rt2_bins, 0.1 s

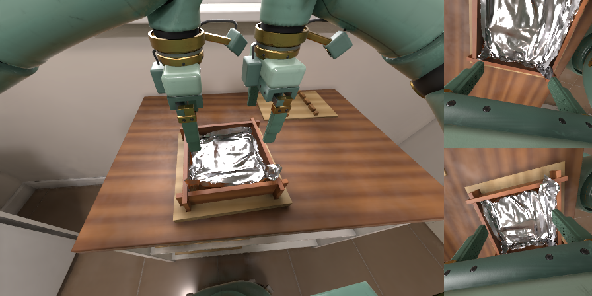R 480 -136 176, 0 0 -100, -100 3 0, 110. L 484 3 175, 0 0 -100, -100 3 0, 110. Base. Head -10 50. Camera 245 -13 375, 63 -11 -77, -17 -99 0

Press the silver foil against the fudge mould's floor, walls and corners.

0 130 132 111 128 128 128 1 130 123 112 128 128 128 0 128 128 128 128 128
